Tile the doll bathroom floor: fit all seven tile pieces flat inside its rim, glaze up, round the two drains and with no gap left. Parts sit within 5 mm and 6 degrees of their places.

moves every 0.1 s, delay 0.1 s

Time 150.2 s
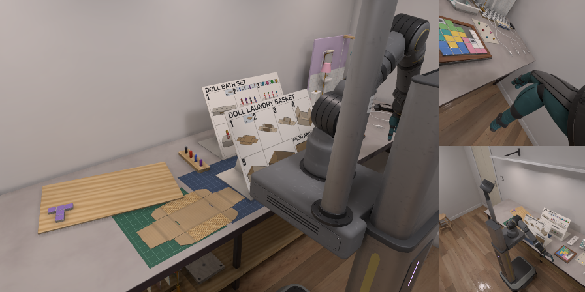C528 R664629526500600500555500583081t513491604i518588605m503587605e614529459

B500535499
B500543499
B500550499
B501556499
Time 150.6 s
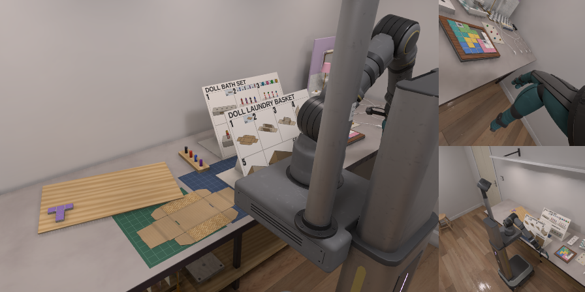C528 R651629514500600500555500583081t513491604i518588605m503587605e600529448

B501561499
B500566499
B500568499
B500569499
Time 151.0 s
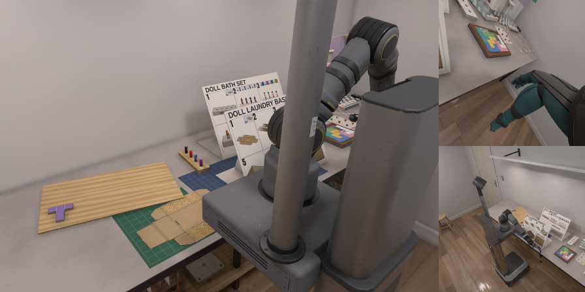C528 R629629496500600500556500583081t513491604i518588605m503587605e579529430

B501570499
B501569499
B500567499
B500563499
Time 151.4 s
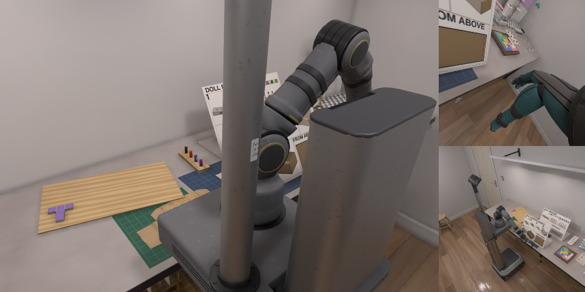C528 R606629477500600500556499583081t513491604i518588605m503587605e556529411

B500558499
B500553499
B500546500
B501539500
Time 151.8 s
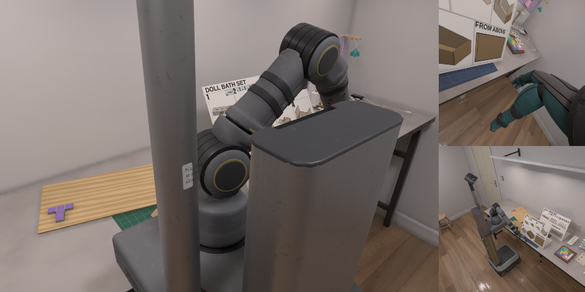C528 R588629462500600500556499583081t513491604i518588605m503587605e538529397

B501530499
B500521499
B500512500
hold
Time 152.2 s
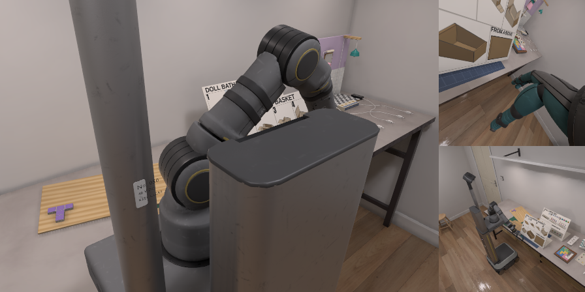C528 R580629456500600500556499583081t513491604i518588605m503587605e530529391

hold
hold
R499500500
hold
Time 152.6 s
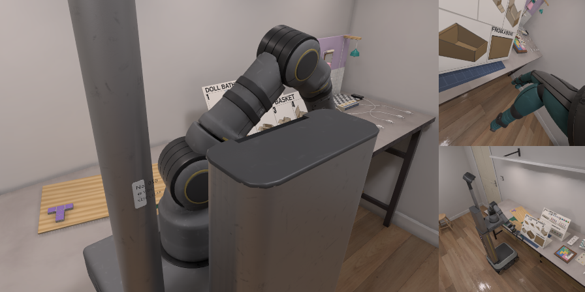C528 R581629456500600500556500583081t513491604i518588605m503587605e530529391

hold
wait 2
R499501500499500500500
R497503498498500501500
R496506497498500502500e495500510
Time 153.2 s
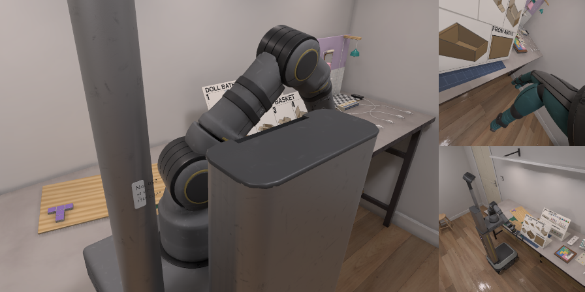C528 R580629456500600499556501583081t513491604i518588605m503587605e530529391

R496506496498500502500e492500514
R496504498498500502500e489500517
R498501500499500500500e488499517
R500498503501500499500e487499516
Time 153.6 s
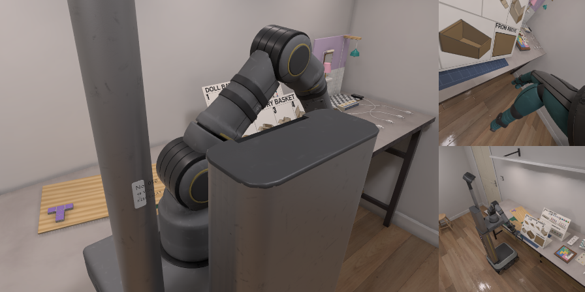C528 R579631455497600497556504583081t513491604i518588605m503587605e526529396

R502495504502500498500e488499514
R503494505503500498500e490500510
R502495504502500498500e494500506
R501497502
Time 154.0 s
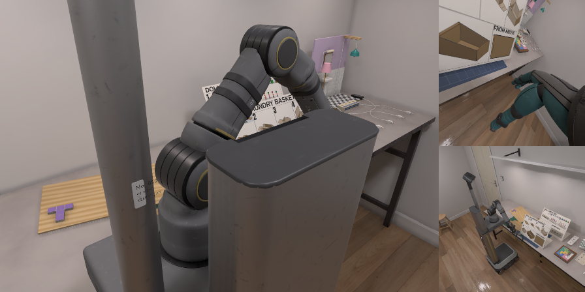C528 R580630456500600500556500583081t513491604i518588605m503587605e522529400

hold
hold
hold
R500498502500498500500
R500489506502492500500
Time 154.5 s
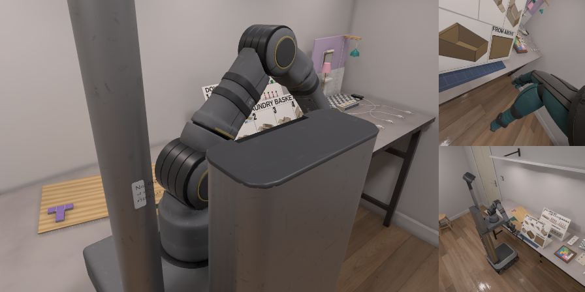C528 R580629456500600500556500583081t513491604i518588605m503587605e522528400

R499475511504483500500e503496490
R499460511504474500500e504493484
R498453504501469500500e504492481
R499456494498470499500e503492482
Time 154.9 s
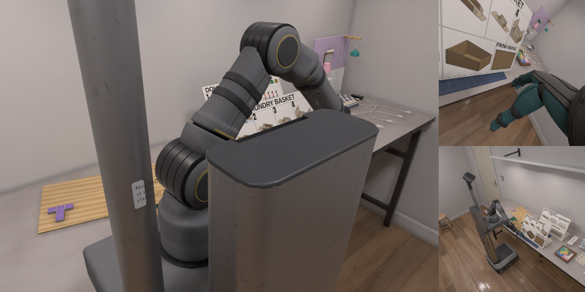C528 R580620460500600504535496594081t513491604i518588605m503587605e523527398

R499468489496478499500e502494486
R500482491497487500500
hold
hold
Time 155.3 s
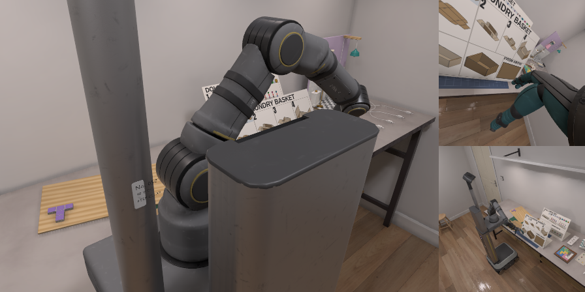C528 R580609457500600501510499599081t513491604i518588605m503587605e524525392

hold
R487499501
R473499502500499500500
R456499502500497499500
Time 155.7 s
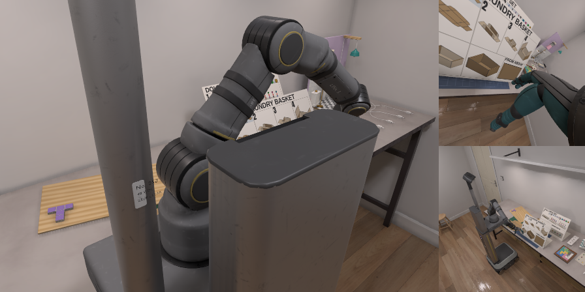C528 R577609457500600501510499600081t513491604i518588605m503587605e522523391

R445500502500496499500
R435500502500496500500
R428501503499495501500
R424501503499495501500
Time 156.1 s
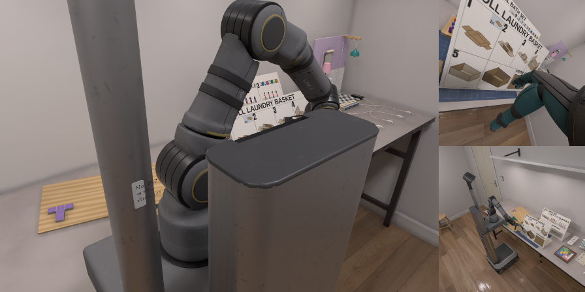C528 R555609457500600501505499600081t513491604i518588605m503587605e511516387

R423501503499495500500
R422499503500495500500
R422498502500495500500
R423499502500495501500
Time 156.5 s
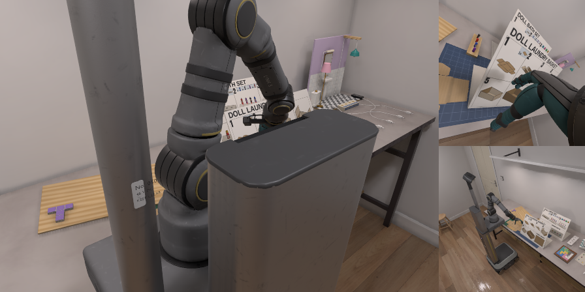C528 R526609458501600501499499600081t513491604i518588605m503587605e498511381

R424500503499495501500
R424501504499494501500
R425501504500494500500
R434501502500495500500
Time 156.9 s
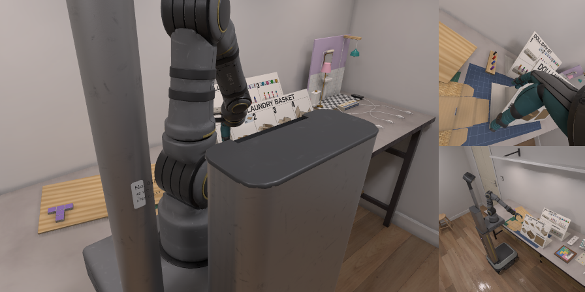C528 R499609458501600500492500600081t513491604i518588605m503587605e490510376

R445501501
R454501500500497501500
R458501500500497501500
R463502499
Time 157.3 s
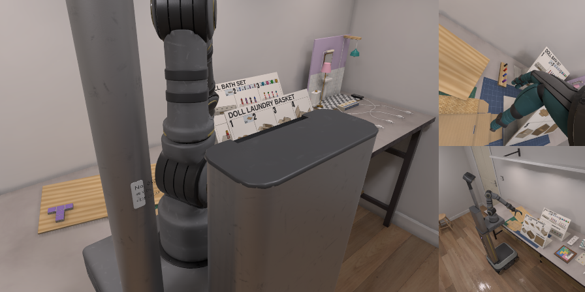C528 R480610458500600501488500599081t513491604i518588605m503587605e487510375

R467502500500498500500
R471502500
R472501500499499500500e494500504
R473502499499499500500e494498507
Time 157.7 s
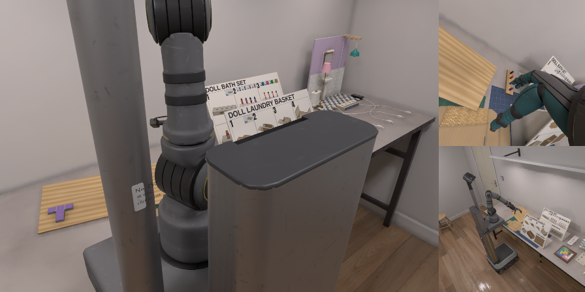C528 R470611457501600501485500599081t513491604i518588605m503587605e484512374

R471501499500498501500
R470504497500498501500
R464506495500497500500
R459508493500497500500
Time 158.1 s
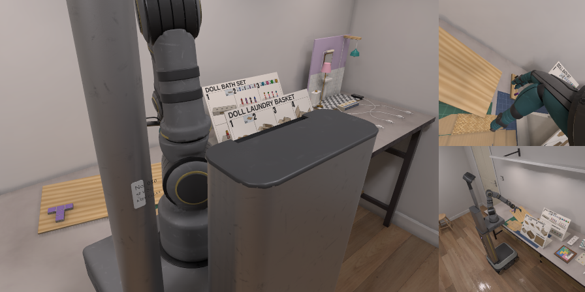C528 R459612456500600501483499599081t513491604i518588605m503587605e479511376

R449511490500496500500
R439513488500496501500
R431514485500495501500
R427514481499495501500
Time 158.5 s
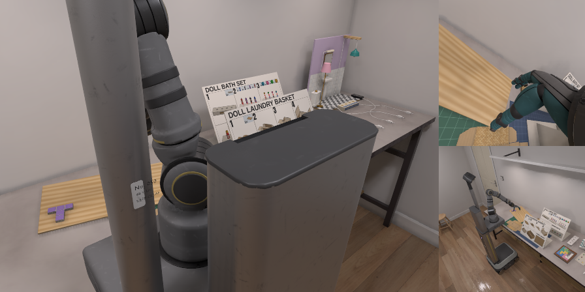C528 R438616451500600501478499598081t513491604i518588605m503587605e465514374

R427514480499495500500
R427514480500495500500
R426515481500495500500
R425515481500494501500
